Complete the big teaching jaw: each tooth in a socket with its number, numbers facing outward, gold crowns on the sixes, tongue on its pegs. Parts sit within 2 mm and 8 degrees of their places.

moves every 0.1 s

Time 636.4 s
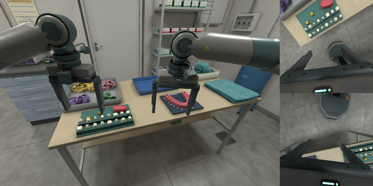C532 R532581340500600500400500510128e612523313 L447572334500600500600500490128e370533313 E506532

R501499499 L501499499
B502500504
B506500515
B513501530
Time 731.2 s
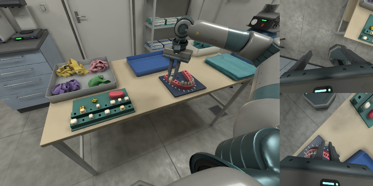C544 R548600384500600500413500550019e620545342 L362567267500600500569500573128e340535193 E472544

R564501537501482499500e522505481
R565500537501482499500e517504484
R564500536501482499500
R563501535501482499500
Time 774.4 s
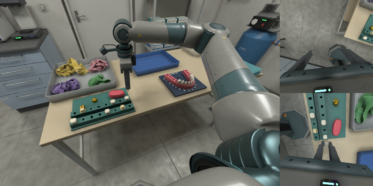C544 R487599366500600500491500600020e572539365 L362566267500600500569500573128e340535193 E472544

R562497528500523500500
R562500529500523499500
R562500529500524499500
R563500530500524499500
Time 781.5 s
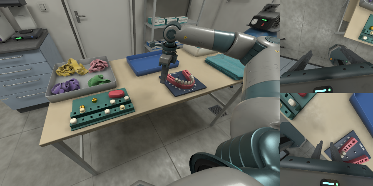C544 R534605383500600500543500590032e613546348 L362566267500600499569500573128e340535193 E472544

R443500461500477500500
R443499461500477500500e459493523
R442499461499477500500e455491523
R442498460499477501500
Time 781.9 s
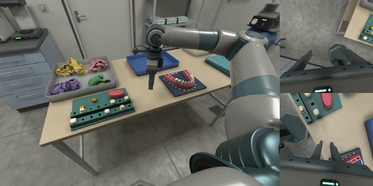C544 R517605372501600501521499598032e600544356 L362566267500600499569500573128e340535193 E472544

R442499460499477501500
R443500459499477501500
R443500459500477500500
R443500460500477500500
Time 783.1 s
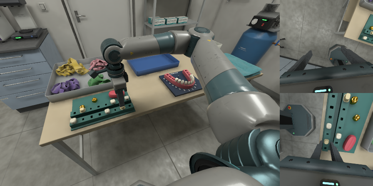C544 R477610345500600500464500593032e559543367 L362566267500600500569500573128e340534193 E472544

R502505500
hold
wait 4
R502500500
R503500501
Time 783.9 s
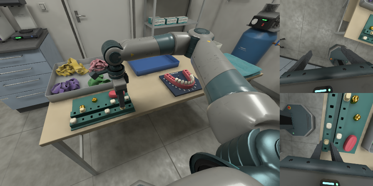C544 R477611346500600500464500593032e559544367 L362566267500600500569500573128e340534193 E472544

hold
R502499500
hold
hold
R502503500 Le500495501
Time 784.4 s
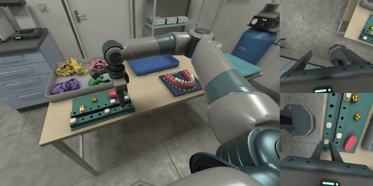C544 R477611346500600500464500593032e560544367 L362566267500600500569500573128e340534193 E472544

R503508500
R504515500
R504520500
R502517500
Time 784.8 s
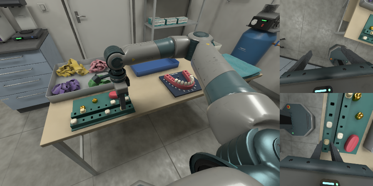C544 R478617346500600500464500593032e560548367 L362567267500600500569500573128e340535193 E472544

R501512500
R501506500
hold
hold
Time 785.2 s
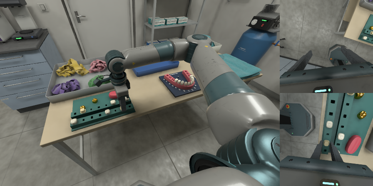C544 R478620346500600500464500593032e560550367 L362567267500600500569500573128e340535193 E472544

R501499500500500500468
hold
hold
hold
hold
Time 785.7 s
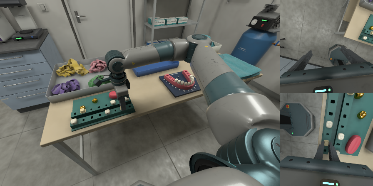C544 R478620346500600500464500593019e560550367 L362567267500600500569500573128e340535193 E472544

hold
R502493499
R502484499
R502470499500498500500
R503459499500495500500
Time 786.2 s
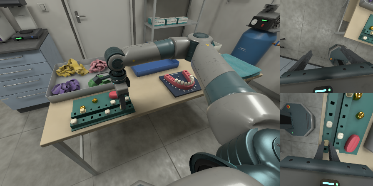C544 R478616346500600500464500593019e560547367 L362567267500600500569500573128e340535193 E472544

R509455503500492500500
R518457510500489500500
R532467521500486500500e535486494
R544477531500484500500e547491491
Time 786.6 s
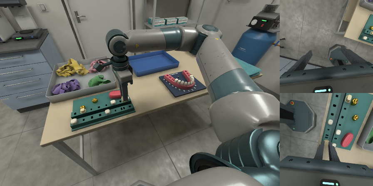C544 R483602349500600500453500588019e566540366 L362567267500600500569500573128e341535193 E472544

R554488536500483500500
R559495537500482499500
R562500536500482499500
R562501536500481499500
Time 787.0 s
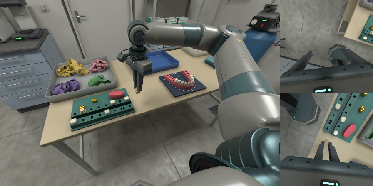C544 R501599361500600500436500577019e585541361 L362567267500600500569500573128e340535193 E472544

R562500536500481499500
R561499536501482500500e549507478
R561498536501482500500e546506477
R560497536501482500500e539503478
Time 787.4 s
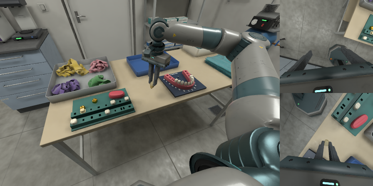C544 R521599373500600500421500562019e603545354 L362567267500600500569500573128e340535192 E472544

R558496537501481499500
R557496539501481499500
R558497539501481499500
R559498538500482499500
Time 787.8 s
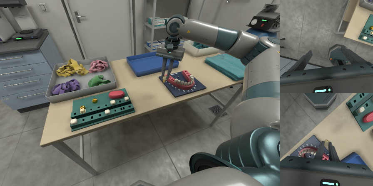C544 R537599385500600500411500546019e614546347 L362567267500600500569500573128e340535193 E472544

R560500537500482500500
R562502537501482500500
R562501537501481499500
R561500537501481499500
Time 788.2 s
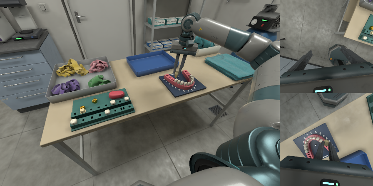C544 R560599399499600499403499524019e621549342 L362567267500600500569500573128e340535193 E472544

R559499537501481499500e507498493
R557500537501482499500
R554503536501483499500
R549506534501484499500
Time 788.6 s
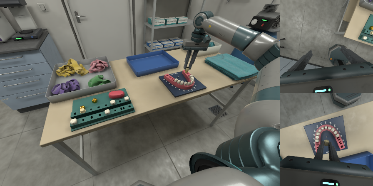C544 R577599410499600499400499505019e623548340 L362567267500600500569500573128e340535193 E472544

R538512527501486499500
R526516519502489499500
R513516510
R505514504501497500500
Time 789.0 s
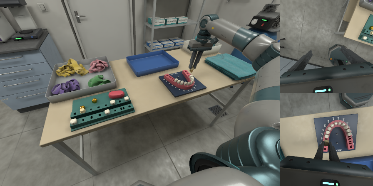C544 R590604419500600500401500489019e622549341 L362567267500600500569500573128e340535193 E472544

R501511500
R500509499
R500508499
R500507499
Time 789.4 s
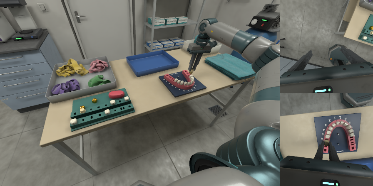C544 R590608419500600500401500488019e623550340 L362567267500600500569500573128e340535193 E472544

R500505499
R501503499
hold
hold
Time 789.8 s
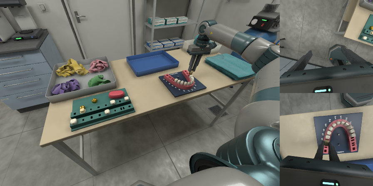C544 R590610419500600500401500488019e623551340 L362567267500600499569500573128e340535193 E472544

hold
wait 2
R499499498
R498499498
hold
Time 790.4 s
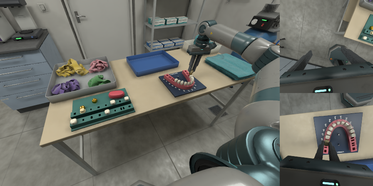C544 R590610419500600500401500488019e623551340 L362567267500600499569500573128e340535193 E472544

hold
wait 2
R499500500
R498502502
R498504502
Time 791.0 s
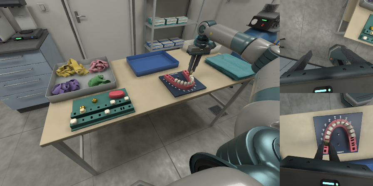C544 R590610419500600500401500488019e622551341 L362567267500600499569500573128e340535193 E472544

R499505501
R500506500
R501506499
R501506499
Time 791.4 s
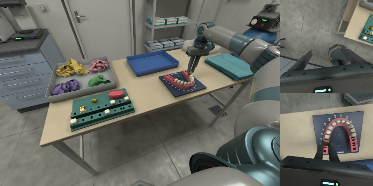C544 R589612420500600500401500488019e622552341 L362567267500600499569500573128e340535193 E472544

R500506499
R500507499
R500507499
R500507499
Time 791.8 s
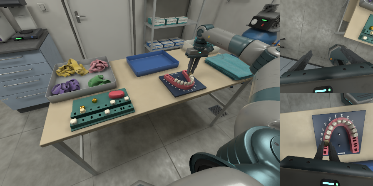C544 R590615420500600500401500488019e622552341 L362567267500600500569500573128e340535193 E472544

R499507500
R499507500
R499506500
R499506500
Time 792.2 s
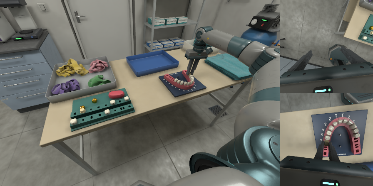C544 R590618420500600500401500488019e622553341 L362567267500600500569500573128e340535193 E472544

hold
R499503500
hold
hold
R500500500
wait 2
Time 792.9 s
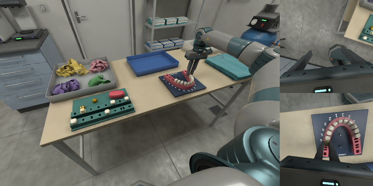C544 R590618420500600500401500488019e622553341 L362567267500600499569500573128e340535193 E472544

hold
R500499499500500500500
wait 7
R500499499500500500515
R500499499500500500507
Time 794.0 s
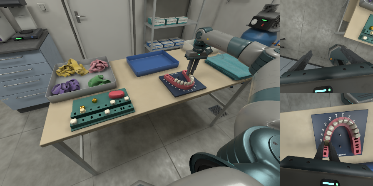C544 R590618420500600499401500488024e622553341 L362567267500600499569500573128e340535193 E472544

hold
hold
hold
R500494499501500500500
R500489499
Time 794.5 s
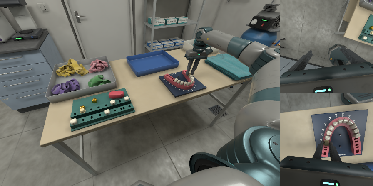C544 R590617420500600500401500488026e622553341 L362567267500600499569500573128e340535193 E472544

R498479498501501500500
R495470496501503500500
R482469489500507500500
R467474480500510500506
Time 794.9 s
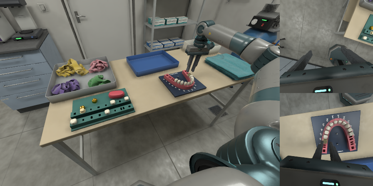C544 R586609418500600501400500493027e622551341 L362567267500600499569500573128e340535193 E472544

R451484473500512500500
R442491470500513500500
R436496470500514500500
R433497470499514501500e483498514
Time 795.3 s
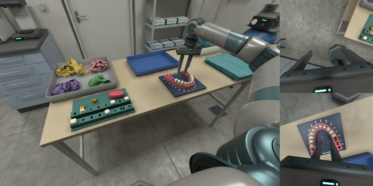C544 R570606410501600501400501506032e621551342 L362567267500600499569500573128e340535193 E472544

R433497469499515501500e480497516
R434496467499515501500e479495516
R436497466499515501500
R438498465499514501500
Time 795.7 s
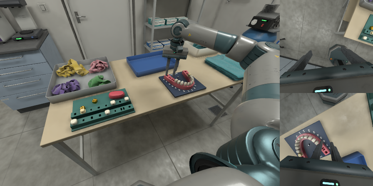C544 R548606400501600501403500524032e615550347 L362568267500600499569500573128e340535192 E472544

R437499466499514501500
R436498466500514501500
R436498467500515501500e461495522
R436498467500515501500e458495522
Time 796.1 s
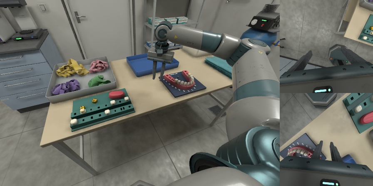C544 R527605389500600501408500539032e604549354 L362568267500600499569500573128e340535192 E472544

R436500467499515500500e454494522
R435502467499515500500
R435502468499514501500
R434501469500514501500
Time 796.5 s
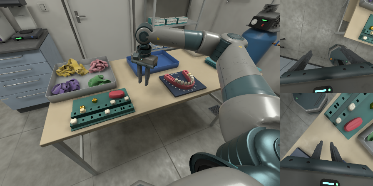C544 R506605379501600500416501555032e588547361 L362567267500600499569500573128e340535193 E472544

R434499469500514501500
R434499468500515501500
R436499467500515501500e438496511
R437499466500515501500e438495508
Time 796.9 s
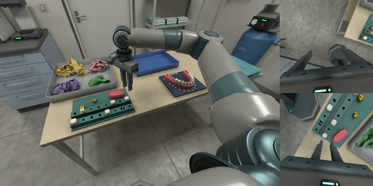C544 R481605367501600500428500570032e568546366 L362567267500600499569500573128e340535193 E472544

R437499467500515501500e434492504
R436499468500514500500e432494501
R435500469500514501500
R435499469500514501500
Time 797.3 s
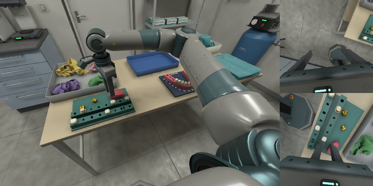C544 R459605357501600500441500581032e546543367 L362567267500600499569500573128e341535193 E472544

R436499468500515501500
R438499467500515501500
R440500468500514501500
R443503471500513501500
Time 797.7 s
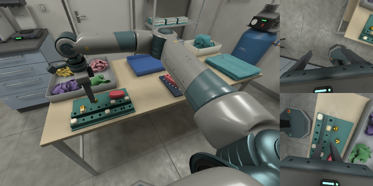C544 R438605347501600500455501589032e524543364 L362567267500600500569500573128e341535193 E472544

R453507476501511501500
R466511482501508501500
R480512489500505501500
R492511494500503501500
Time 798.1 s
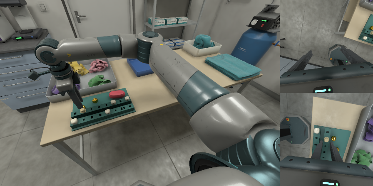C544 R427609341501600500464500593032e510544359 L363567267500600500569500573128e341535193 E472544

R498509497
R501507499
R501505499
R501503500
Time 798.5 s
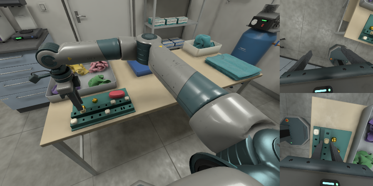C544 R426612341500600500464500593032e509546359 L362567267500600500569500573128e341535193 E472544

R501502500
hold
hold
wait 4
R503499500
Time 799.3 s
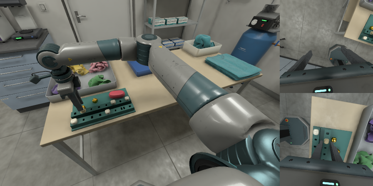C544 R426612341500600500464500593032e510547359 L362567267500600500569500573128e341535193 E472544

hold
hold
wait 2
R501503499
R501507499
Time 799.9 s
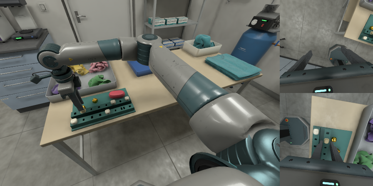C544 R427612341500600500464500593032e510547359 L362567267500600500569500573128e341535193 E472544

R501514499
R501518499
R501517499
R501512499
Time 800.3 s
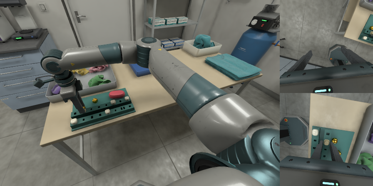C544 R426618341500600500464500593032e510550359 L362567267500600500569500573128e341535193 E472544

R501506499
hold
hold
R501499500500500500468
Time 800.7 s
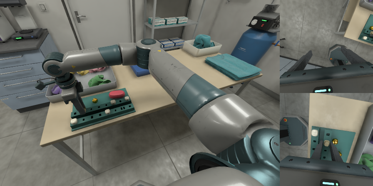C544 R426620341500600500464500593032e510551359 L362567267500600500569500573128e341535193 E472544

hold
hold
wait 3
R502493500
R503484500
